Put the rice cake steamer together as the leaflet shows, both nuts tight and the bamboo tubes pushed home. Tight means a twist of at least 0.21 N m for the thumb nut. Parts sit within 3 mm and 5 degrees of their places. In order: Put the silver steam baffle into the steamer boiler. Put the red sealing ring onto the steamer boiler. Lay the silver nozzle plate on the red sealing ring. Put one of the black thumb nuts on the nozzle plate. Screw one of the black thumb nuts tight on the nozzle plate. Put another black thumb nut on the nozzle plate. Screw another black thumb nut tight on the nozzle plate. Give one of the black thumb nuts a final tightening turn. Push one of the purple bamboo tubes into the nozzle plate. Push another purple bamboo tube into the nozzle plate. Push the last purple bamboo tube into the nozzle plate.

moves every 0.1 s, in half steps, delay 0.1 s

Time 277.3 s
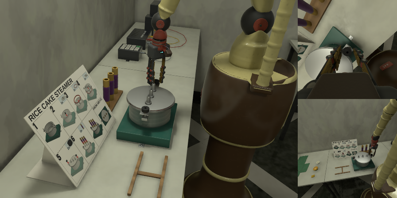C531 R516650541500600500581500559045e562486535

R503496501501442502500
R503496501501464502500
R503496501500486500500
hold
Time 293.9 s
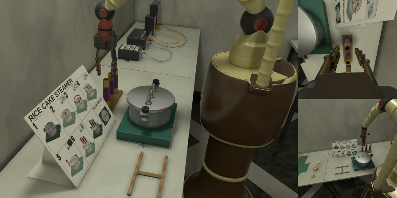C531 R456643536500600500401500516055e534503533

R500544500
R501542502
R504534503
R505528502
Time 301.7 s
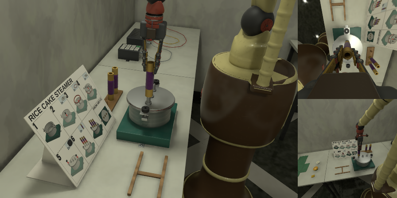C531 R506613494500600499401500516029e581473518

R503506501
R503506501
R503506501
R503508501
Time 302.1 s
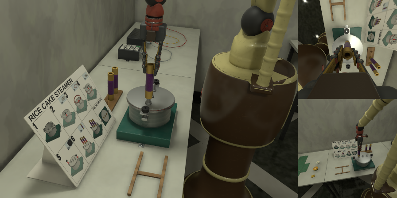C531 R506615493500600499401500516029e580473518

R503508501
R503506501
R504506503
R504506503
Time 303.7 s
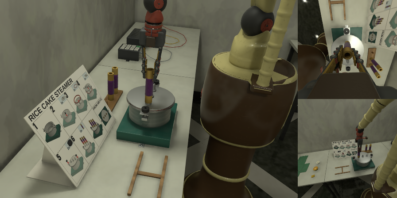C531 R506620493500600499401500516029e577475517

hold
R504500503
R504502503
R504504503
R502506504
R502508504
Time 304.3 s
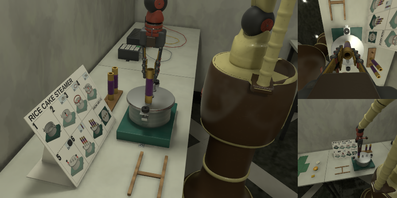C531 R506620493500600499401500516029e577475517

hold
hold
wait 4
R504504503
R504500503
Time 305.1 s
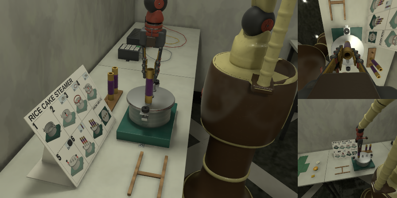C531 R506620493500600499401500516029e576475517

R504498503
R504494503
hold
hold
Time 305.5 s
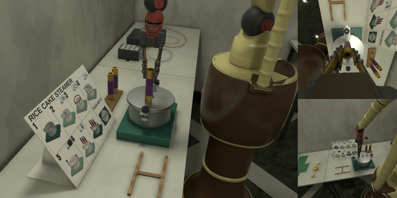C531 R506620493500600499401500516029e577475517

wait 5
R504496503
hold
hold
hold
R503496501
hold
hold
hold
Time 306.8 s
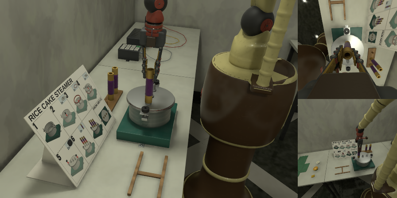C531 R506620493500600499401500516029e577475517

R503496501500500500519
hold
R501496502
hold
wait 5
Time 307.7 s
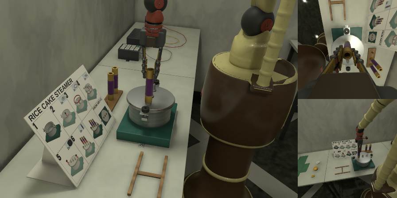C531 R506620493499600499401500516033e577475517

hold
hold
hold
R504494503
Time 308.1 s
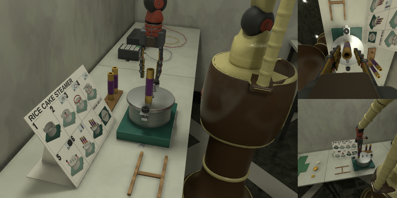C531 R506620493500600499401500516048e577475517

R504484503
R503470501
R503454501
R501442502
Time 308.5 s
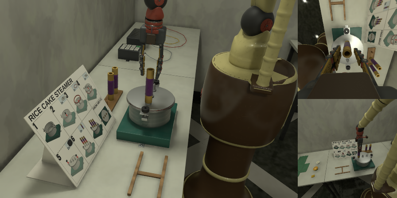C531 R506615493499600499401500516048e580473518

R500430504
R495426512500500500504
R484440529
R470462550
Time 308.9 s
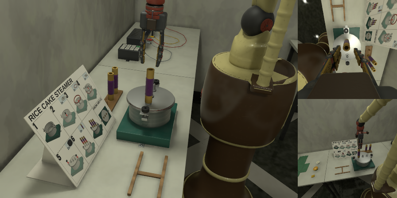C531 R505603495499600499401499516048e586470520

R457490571
R448506585
R447512590
R451512590
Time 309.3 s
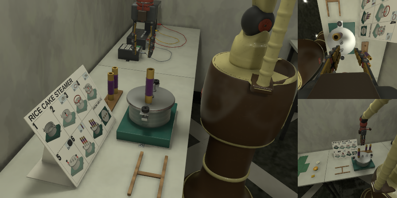C531 R496602509500600498401500516052e582470523

R455512588503500501500
R457510589
R456508590
R454508591
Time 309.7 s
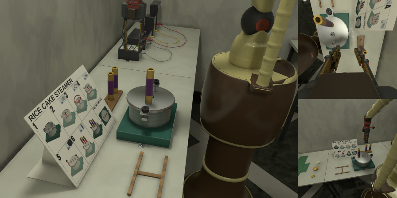C531 R485605530501600499401501516052e571474530

R449516587
R444526578
R445544562
R449560548
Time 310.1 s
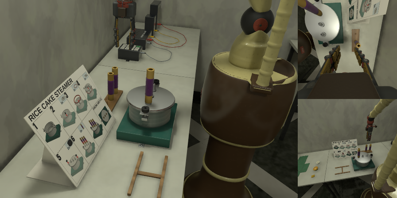C531 R475609544501600499401501516052e563478535

R448572538
R446576531
R453576523
R467572518
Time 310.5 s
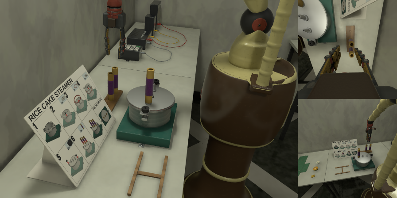C531 R464624552501600499401501516052e549489540

R483566511
R497560506
R503552501
R502542499
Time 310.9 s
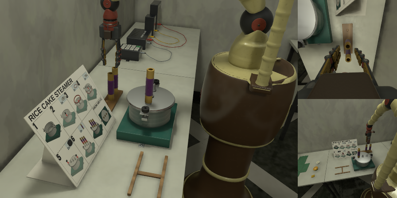C531 R460638554500600499401501516052e539499542

R502532499
R502524499
R502510499
hold
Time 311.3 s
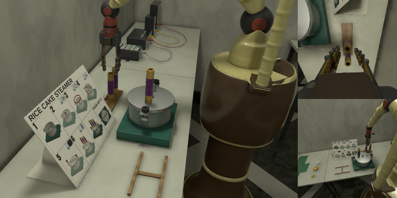C531 R460644553500600499401500516052e536502542

R503496501
hold
hold
R501504502
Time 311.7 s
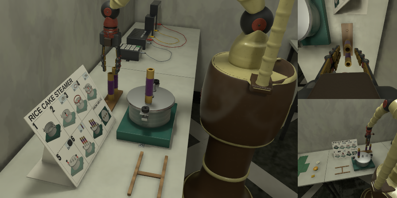C531 R460644553500600500401500516052e537502542

R500512500500500500492
R504524498
R503532496
R504538498
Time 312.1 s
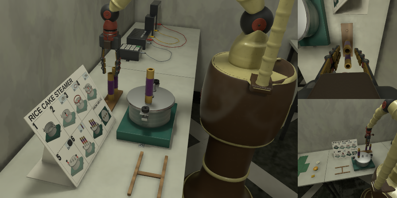C531 R460648553500600500401500516052e535504542

R504536498
R503528501
R503518501
hold
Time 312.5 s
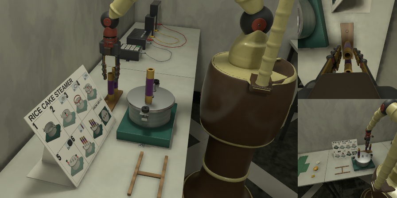C531 R460656553500600500401500516044e532509543

hold
R503496501
hold
hold
R501496502500500500460
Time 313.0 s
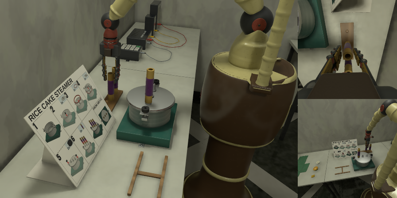C531 R460656552500600500401500516044e531509542

R501496502500500500460
R503496501500500500460
hold
R504496503500500500461
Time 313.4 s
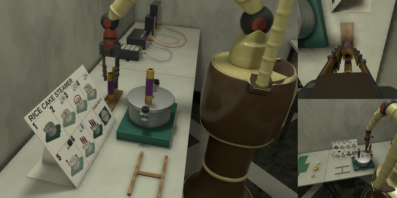C531 R460656552500600500401500516035e531509542

hold
hold
hold
hold
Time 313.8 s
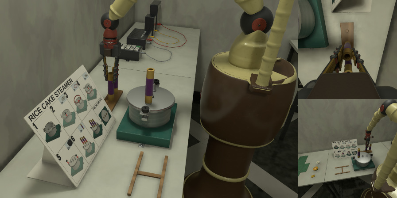C531 R460656553500600500401500516029e531509543

hold
hold
hold
R502486499
R502474499
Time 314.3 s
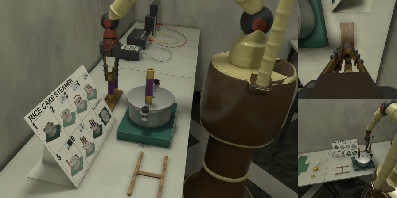C531 R460656553500600500401500516029e531509543

R501460502
R502450504
R502436504
R501426502
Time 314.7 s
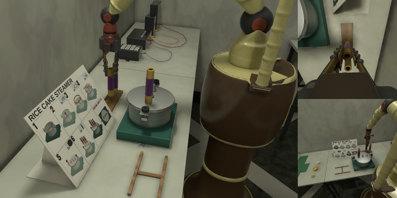C531 R459647553500600500401500516028e535504542

R504416500
R506406499
R511398496
R521394493500500500500
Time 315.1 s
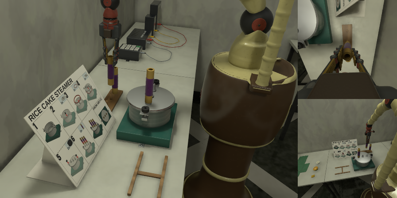C531 R460629552500600500401500516028e543494540

R529394491
R535396485
R541410475
R551428463
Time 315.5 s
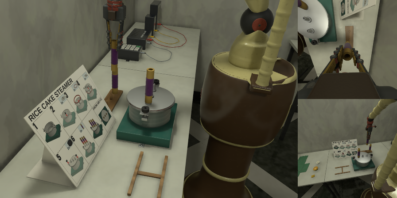C531 R467609549499600500401499516028e556482537

R561454449
R567470439500502500500
R573482429
R575484425
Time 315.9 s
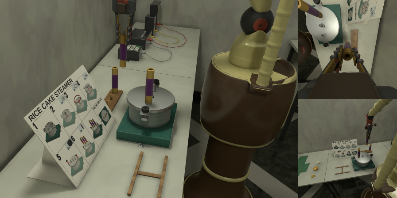C531 R477602539499600501401499517029e566477533

R575490425
R573492429
R567494434
R562494439
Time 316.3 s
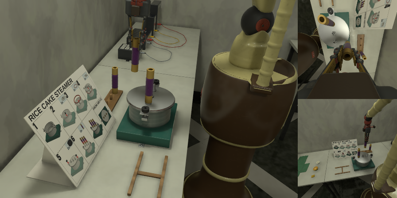C531 R492601523499600501402498517029e579472528

R554500448
R548508458
R540514465
R536514469
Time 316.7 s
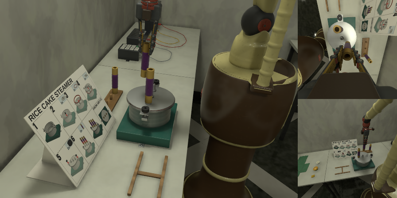C531 R502602513499600501401499517029e586469525

R528514476
R525516484
R519516489
R514510492
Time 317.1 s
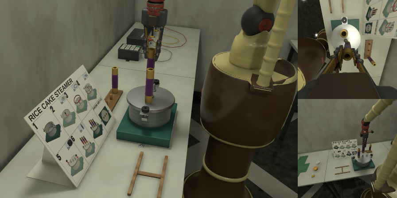C531 R507606508499600500401499517029e588470524

R509504495
hold
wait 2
R504500503
R505504502499500498500
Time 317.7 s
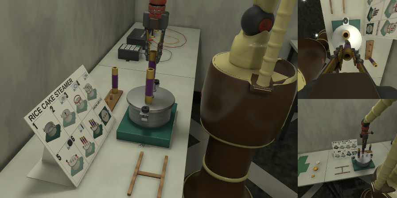C531 R508607507499600500401499517029e588470524

R508512502
R508514502499500498500
R508514502499500498500
R505508502
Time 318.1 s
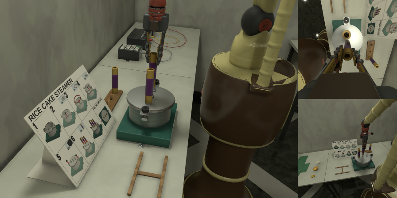C531 R509610507501600500401501517029e587471523

hold
R504498503
hold
hold
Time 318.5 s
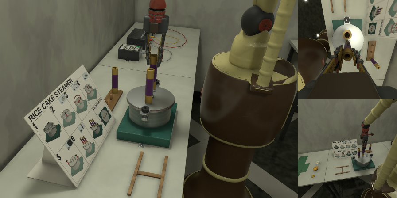C531 R510611507501600499401501517029e586471523

hold
R503498501
R502498499
R500500500
R500502500
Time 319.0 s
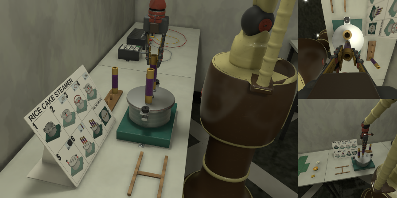C531 R509612507501600500402501517029e585471523

R503504501
R505506502
R505506502
R504506503
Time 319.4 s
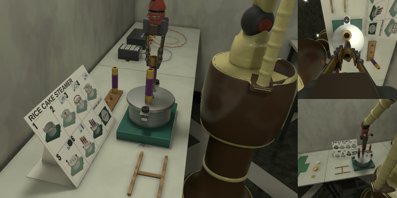C531 R509614507501600499401501517029e584472523

R501506502
R503508501
R503508501
R502506504
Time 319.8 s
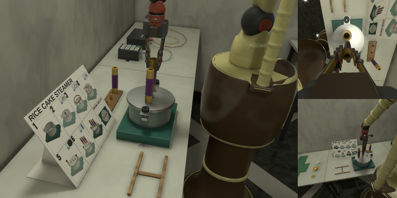C531 R509615507501600499402501517029e583472523

R502506504499500498500
R502506504
R504506503
R505506502
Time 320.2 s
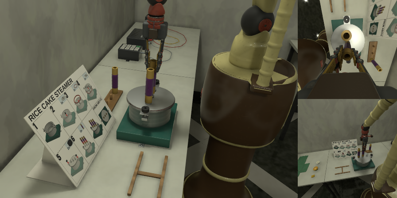C531 R509618507502600499402502517029e581473523

R504506500
R504504500
R504504503
R504506503
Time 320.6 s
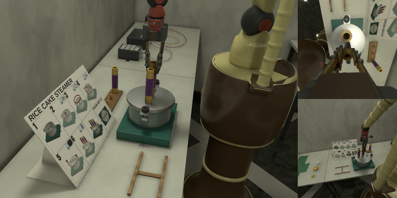C531 R509619507501600499402501517028e580473522

R505506502
R504504500
R505504502
hold
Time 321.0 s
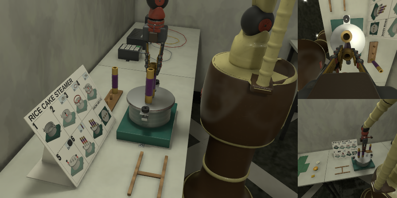C531 R509620507501600499402501517029e580474522

R506506503
R506508503
R506510503
R503496501500500500500
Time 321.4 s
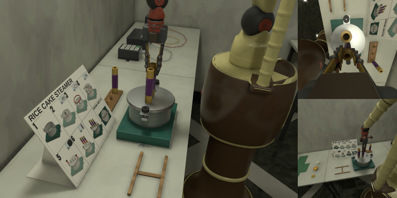C531 R509621507501600499402501517028e579474522

R504496503
hold
hold
hold
hold
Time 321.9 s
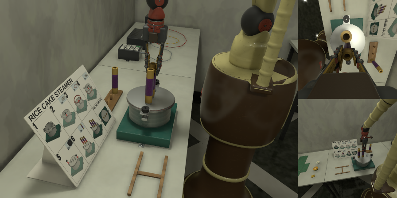C531 R509621507501600499401501517028e579474522

R506498503500498500520
hold
R506500503
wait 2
R503498501500500500500
hold
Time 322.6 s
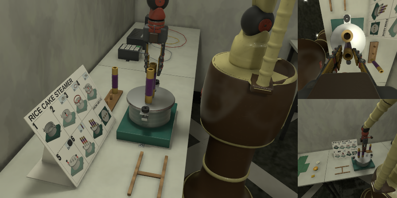C531 R510621507501600499401501517042e579474522

hold
hold
hold
R503484501
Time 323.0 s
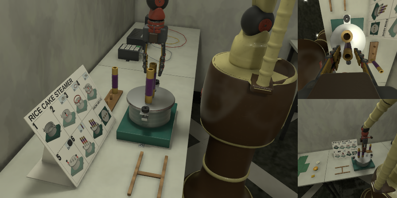C531 R509621507501600499401501517049e579474522

R503472501
R503454501
R505442502
R502428504
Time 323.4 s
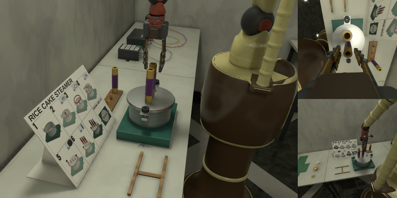C531 R509615507501600499401501517049e582473523

R500424512499500498504
R487438530
R471460552502500499500
R458486573
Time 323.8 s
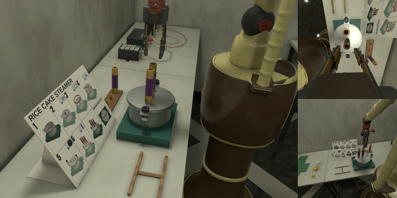C531 R508602511501600499401501517049e590469525

R449502587
R449512594
R448512597501500502500
R449510594
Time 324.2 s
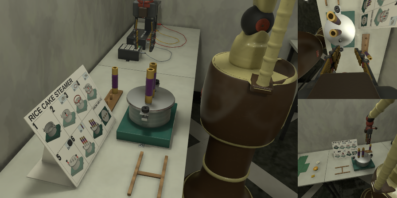C531 R496603530502600499401502517053e580471530

R448510592
R449512591
R453512594
R455514593
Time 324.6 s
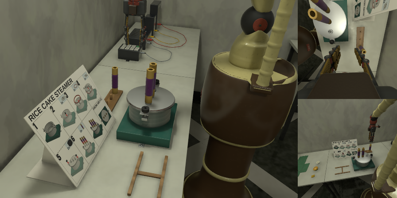C531 R486606547502600499401502517053e572474535

R454520587502498504500
R449538569
R443556554504500503500
R441572541
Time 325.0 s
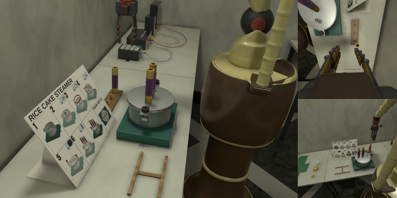C531 R476611563501600499401501516053e562480542

R443576533
R454576525
R468572517
R481568511
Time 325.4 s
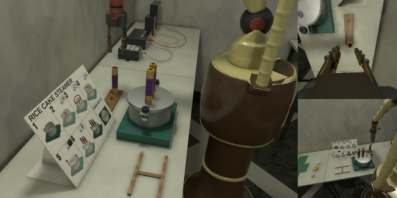C531 R465627569502600500401502516053e547492548

R491562505
R496554502
R499544503
R501532502
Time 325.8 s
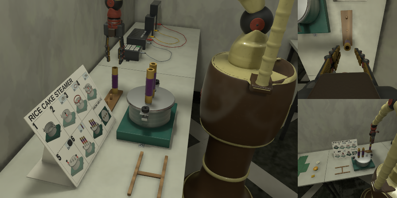C531 R463640570501600500401501516053e540500550

R503520501
hold
R504500500
hold
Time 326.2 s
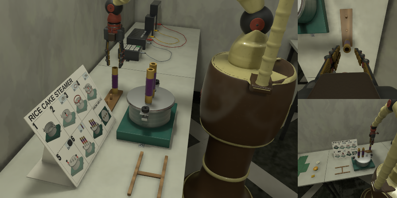C531 R463644570500600500401500516053e538502551

hold
hold
R503504501
R504512500500500500491
R506524499
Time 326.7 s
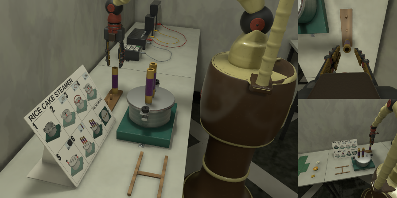C531 R463644570500600500401500516053e538503551

R504530500
R504536503
R504534503
R504528503
